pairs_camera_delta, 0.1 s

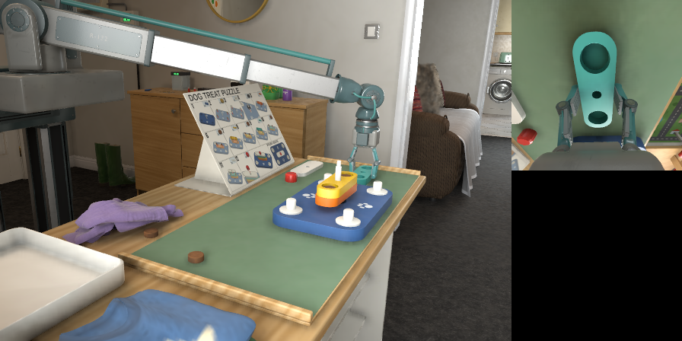R 323 5 1341, -1 96 27, 89 13 -44, 54. Camera 389, 1 -96 -27

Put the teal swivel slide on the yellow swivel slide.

position x=-6 y=-28 z=-20 grip=-10
